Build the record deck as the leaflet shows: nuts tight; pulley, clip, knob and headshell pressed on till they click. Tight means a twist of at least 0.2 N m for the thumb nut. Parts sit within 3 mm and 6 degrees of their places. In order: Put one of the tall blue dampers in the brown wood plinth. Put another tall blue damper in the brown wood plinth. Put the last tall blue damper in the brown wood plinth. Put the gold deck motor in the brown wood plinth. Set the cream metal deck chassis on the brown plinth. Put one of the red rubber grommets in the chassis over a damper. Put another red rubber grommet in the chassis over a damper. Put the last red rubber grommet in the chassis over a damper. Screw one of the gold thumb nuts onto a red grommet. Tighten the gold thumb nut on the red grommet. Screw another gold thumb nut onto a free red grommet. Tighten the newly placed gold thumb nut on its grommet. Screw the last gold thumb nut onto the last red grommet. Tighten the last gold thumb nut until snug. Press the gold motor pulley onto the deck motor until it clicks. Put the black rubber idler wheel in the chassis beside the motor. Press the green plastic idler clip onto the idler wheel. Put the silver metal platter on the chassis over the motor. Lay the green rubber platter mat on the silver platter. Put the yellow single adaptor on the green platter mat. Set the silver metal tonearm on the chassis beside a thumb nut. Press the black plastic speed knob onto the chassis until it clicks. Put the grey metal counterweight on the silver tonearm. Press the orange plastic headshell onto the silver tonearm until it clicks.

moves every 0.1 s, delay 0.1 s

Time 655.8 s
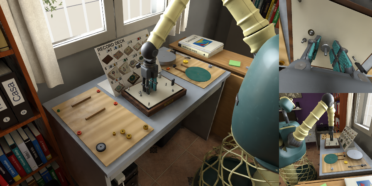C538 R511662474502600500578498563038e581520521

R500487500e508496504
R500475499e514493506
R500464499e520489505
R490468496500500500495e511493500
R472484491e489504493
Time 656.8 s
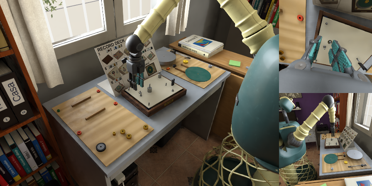C538 R488653467502600500577498564033e569527515

R453522485500499502500e464528482
R458522486500499502500
R464522488499499502500
R474520491
R487517496500499501500
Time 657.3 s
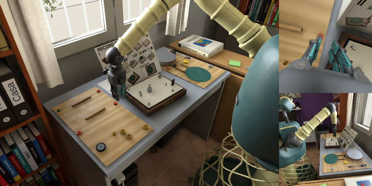C538 R467664460501600500575499566033e554539507

R496511499
R499506499
hold
hold
hold
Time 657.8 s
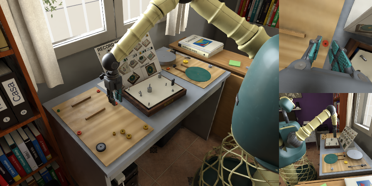C538 R463669459500600500575500566033e551543505

R500504500
R500508499
R501509499
R501506500e498505502
R501503500
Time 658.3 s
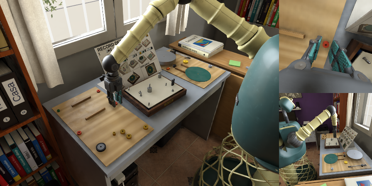C538 R463672458500600500575500566033e550545505

hold
hold
R500499500500500500467
R500500500
hold
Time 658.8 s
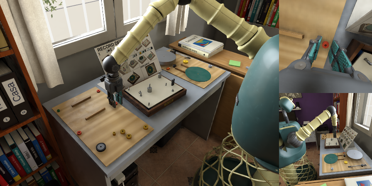C538 R463673459500600500575500566030e550545505

hold
R500499500
R500495500
R500488500
R500482500
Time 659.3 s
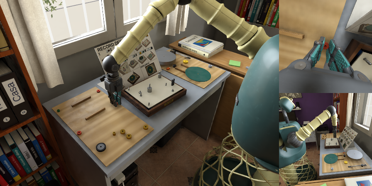C538 R463671459500600500575500566016e550544505

R500479500
R499483499
R500489499e503497502
hold
R500499500
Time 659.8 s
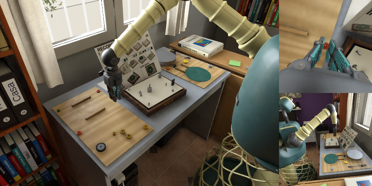C538 R463663458500600500575500566016e553540506

hold
hold
R509498497
R519495494
R531492490e515481502
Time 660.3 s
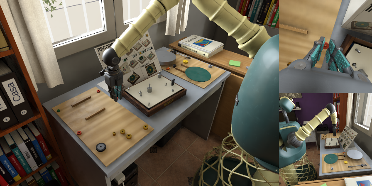C538 R467662457500600500575500566016e555537505

R541490488500500499500e519477503
R546489487e522474501
R548488485e523474500
R549488485500500498500e523475500
R548488485e522476499
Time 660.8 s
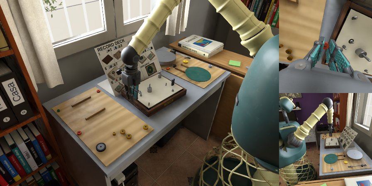C538 R492656450500600500575500566016e567523505

R544490486e520479498
R539494488
R525502493499500498500
R510508497
R501509499
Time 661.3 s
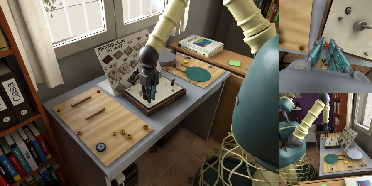C538 R509654445502600499575499566016e574515504

R500504499
hold
hold
hold
R500501499
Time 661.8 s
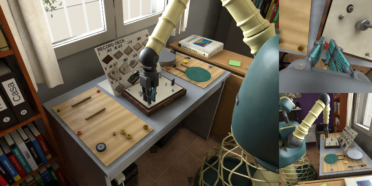C538 R509656444502600499575499566016e573516503

R500501498
R499501498
R499501499
R500502500
R500504500
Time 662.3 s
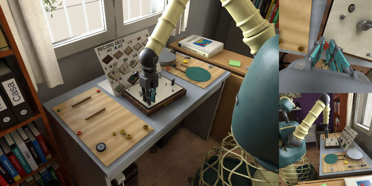C538 R509657444502600499575499566016e572517503

R500505500
R500506499
R500504499
hold
hold
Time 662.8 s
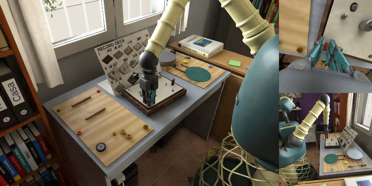C538 R509659444502600499575499566016e571517502

R500503500
R500507501e496505501
R500507500e496505501
R501505500
hold
hold
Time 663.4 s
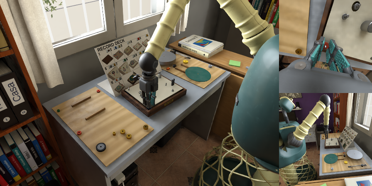C538 R509662444502600499575499566016e569519502

R500501500500500499514
R500501500500500499512
hold
hold
R500494499
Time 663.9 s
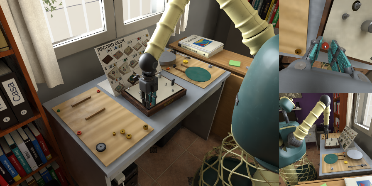C538 R509662444503600499575498566028e569519502

R500485499
R491481495
R473486488e491505494
R459495482500500500505e479514488
R453502480e473520483
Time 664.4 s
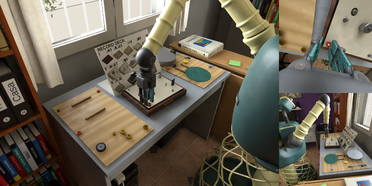C538 R501655440503600499575498566028e566521500

R453505480501500501500e471522481
R453506479e471524480
R452507479e472525478
R452507478500500502500e473526477
R451506477
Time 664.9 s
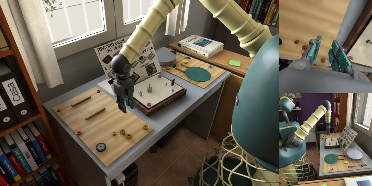C538 R474658429503600500575498566033e551535488

R451505477
R450505476
R450506476e476535472
R451507477500500502500e476538471
R451508477e478540467
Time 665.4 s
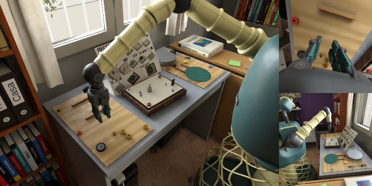C538 R450661417502600500575498566033e539549476

R453508477e480543465
R457510479e483544465
R467512485500500502500e487538472
R482513493
R494511498
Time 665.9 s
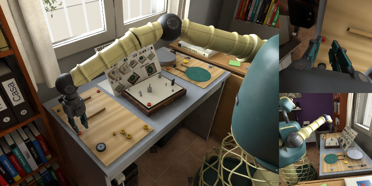C538 R425667406502600499575499566033e528575457

R499506500
hold
hold
hold
hold
R500505500
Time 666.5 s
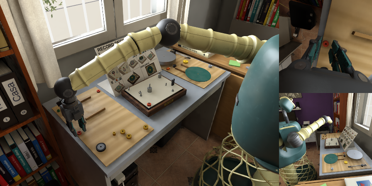C538 R425669406500600500575500566033e528576456

R501510501
R501510501
R500506500
R500503500
R500501500
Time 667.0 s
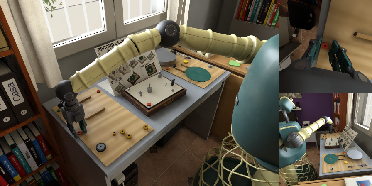C538 R425673406500600500575500566033e527577456

hold
R500499500500500500467
hold
R500500499
hold
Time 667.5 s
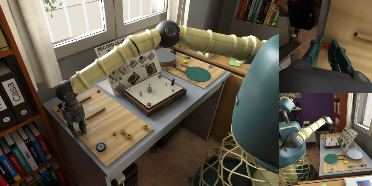C538 R425673406500600500575500566019e527578456

R500499500
R500495500
R501488500
R501482500
R500480500
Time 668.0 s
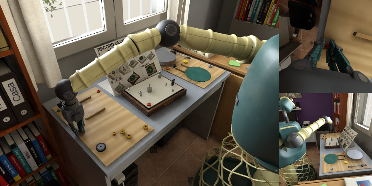C538 R425670406500600500575500566015e528576456

R500483501
R501489501
R501495500
hold
hold
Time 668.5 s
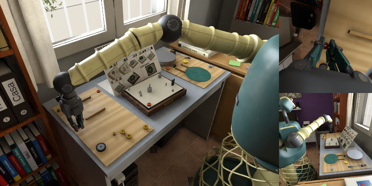C538 R425663406500600500575500566015e529572457

hold
R506498507e502493511
R512497516e505484521
R520495526500500501500e510472530
R527495533501500500500e514468536
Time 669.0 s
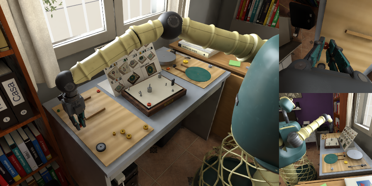C538 R428662411500600500575500566015e531564465

R529494538e516469538
R529495540e517472537
R529495540501500500500e519473536
R530494538e520474534
R532493538e521475533
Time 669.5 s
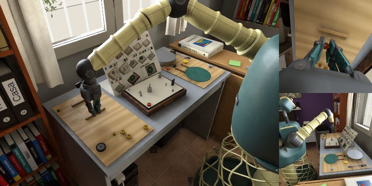C538 R443660430498600501575500566015e539551481

R532493538e523476532
R531494539501500499500e523479531
R531494539e524481531
R531494539e525481530
R531493539501500500500e527482529
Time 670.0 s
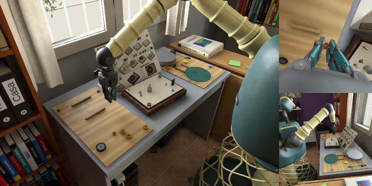C538 R462657453498600502575500566015e555535503

R531493539e528483529
R531494538e528485528
R527495535e525488525
R523498530e521492520
R514504518501500500500e510497511
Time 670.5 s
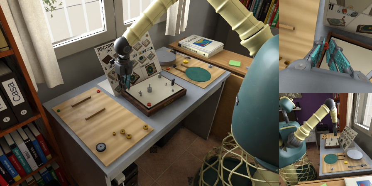C538 R478654474497600503575500566015e570528517

R505509507e500502503
R501508501e497503499
R500504500e498502499
Re499500500
hold
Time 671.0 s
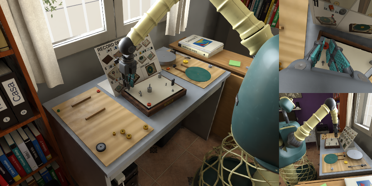C538 R481657477498600504575499566015e570528518

hold
hold
R500501500
R500502500
R501504500
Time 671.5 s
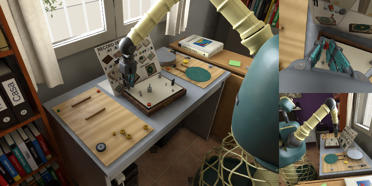C538 R481657477497600504575500566015e570528518

R501504499
R500505499
R500506500
R500505500
hold
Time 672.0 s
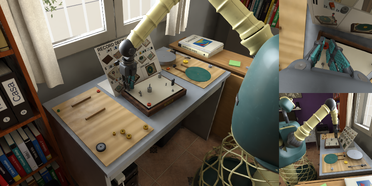C538 R481660477497600504575500566015e569529518

hold
hold
R500503500
R500506500
R500507500
R501505500
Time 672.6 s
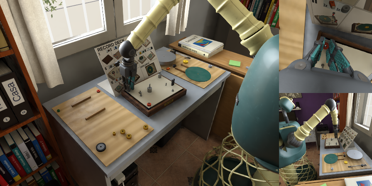C538 R481662477497600504575499566015e567530517

hold
hold
R500502499500500499515
R500502499500500499512
hold
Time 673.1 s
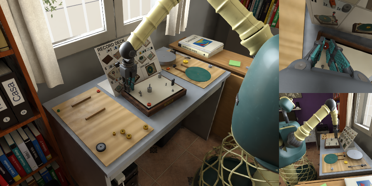C538 R481663477498600504575499567025e567530517

hold
R500496500e502500502
R500487500e506496503
R505481494e509490499
R515481481501500499500e509484492
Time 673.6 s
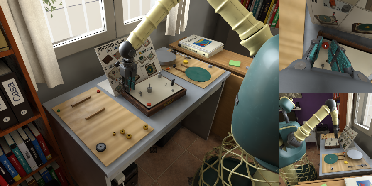C538 R481659477498600504575499566028e569528518

R522487468501499498505e506483484
R525495459501499498500e501485477
R513502459501499498500e491494474
R489505463501499498500e478507474
R468506475500498497500
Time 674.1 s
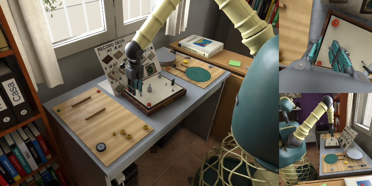C538 R491655460500600506574496567033e569522508

R456507492500498497500
R452506506500499498500e473528494
R451506513501499499500e475530498
R452506518501499499500e477531498
R454506521501499499500e479531498
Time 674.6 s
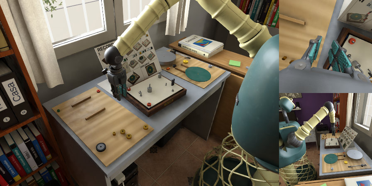C538 R465659458505600507571491569033e552540501

R455505525501499499500e480531498
R457507528501499499500e481532498
R460509533501498499500e482533499
R463508538e485532501
R471507540502499500500e489528504
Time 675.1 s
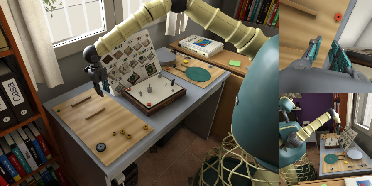C538 R442662473509599508569488571033e541558501

R482509540502499499500
R490510531
R495512516
R498509505501499501500
R500504501
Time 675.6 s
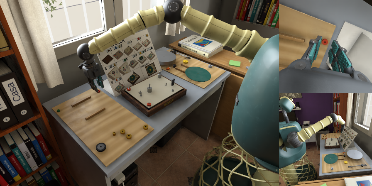C538 R434667488510599509568486572033e538567503

R500501500
hold
R500500500
hold
hold
hold
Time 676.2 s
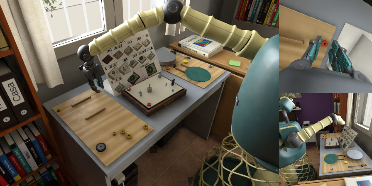C538 R434669488510599510568486572033e538567503

R500505499
R500510499
R500510499
R500506500
R501502500
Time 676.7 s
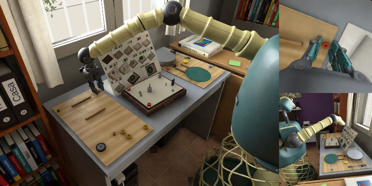C538 R434673488510599510568486572033e537569502

hold
R500500500
R500500500500500500467
hold
hold
hold
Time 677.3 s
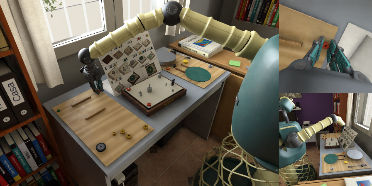C538 R434673488510599510568486572016e537569503

R500499500
R500494500
R500488500
R500482499
R500480499e503492501
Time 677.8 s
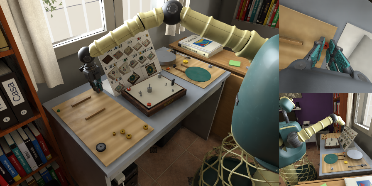C538 R434670488509599510568486572016e538567502

R500484500e503495503
R500489500
R500494500
hold
hold
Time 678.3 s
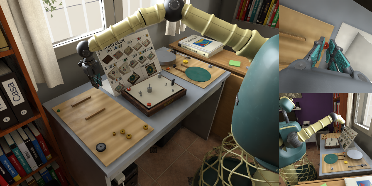C538 R434663488510599510568486572016e539564503

hold
R507498493500499500500
R515496486500497500500
R523493477499494501500
R530492469498492501500e516473507
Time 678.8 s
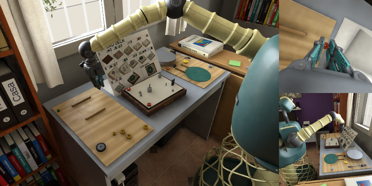C538 R440661482508599510564487575016e543557504

R535491466498491501500e517472507
R538491465498491501500e518471505
R539490466498491500500e518472504
R540490468498491500500e518474504
R541490470497491500500e518476505
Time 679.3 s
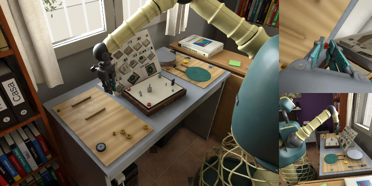C538 R458657465504600509552490585016e551544506

R543491471497491500500e519478506
R544491476498491500500e520479508
R546491481498491500500e522479510
R549491488497491500500e525480515
R550491497497491500500e528482520
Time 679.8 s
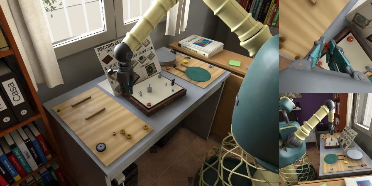C538 R483652452501600505537495593016e562531509

R547491509498491500500e531486527
R543491520498491499500e534491534
R538491530498491499500e537496539
R534491536498491500500e539499541
R531493539498493500500e540501540
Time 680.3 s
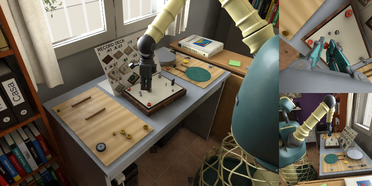C538 R507647462500600501520499598016e580523525

R531496541499496499500e539503537
R532499540e539503532
R535502537e539503528
R538503530e539502524
R539505523e536502520
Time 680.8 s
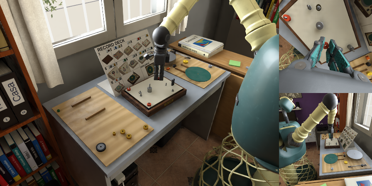C538 R528647484499600499515501599016e608525547

R528512514e519504513
R514520507e500505505
R503521503e491505501
R501515501e492505500
R501507500
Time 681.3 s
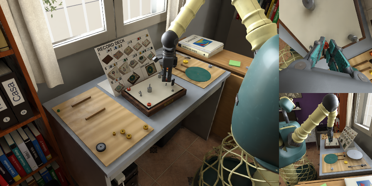C538 R536655488500600500515500599016e610527551

R500503500
hold
hold
hold
R500501499
R499502499
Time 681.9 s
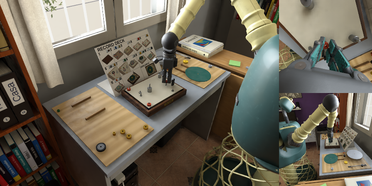C538 R536656488500600500515500599016e610527551

R499504499
R500504500
R501505500
R501506499
R500505499
